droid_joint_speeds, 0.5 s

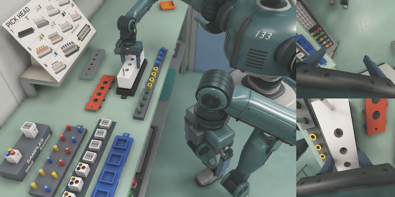R joints 106 88 -117 117 -95 80 -16, 347 -417 69, 0 0 -100, 70 -71 0, 58. L joints 98 46 -77 96 -82 109 -128, 466 229 265, 0 0 -100, 0 100 0, 110. Torso joints 430. Base. Camera 745 491 822, -33 -63 -70, -86 51 -6

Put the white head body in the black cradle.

[-0.04, -0.01, -0.02, -0.02, -0.02, -0.06, -0.02, 0.57, 0.00, 0.00, 0.00, 0.00, 0.00, 0.00, 0.00, 0.00, 0.000, 0.000, 0.000, 0.000]
